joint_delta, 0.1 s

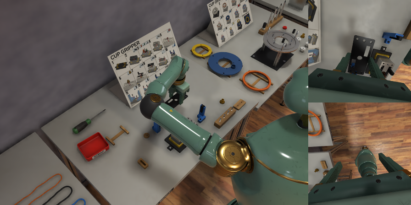R joints 143 84 -113 131 -119 129 -128, 330 -360 233, 0 0 -100, -77 -64 0, 110. L joints 112 43 -110 89 -108 96 -45, 539 260 126, -1 0 -100, -86 -50 1, 53. Torso joints 305. Base. Camera -325 598 1184, 62 -17 -76, -26 -97 0

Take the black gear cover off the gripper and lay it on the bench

R500501500501501501500500 L460487501471491461506490 B500500500
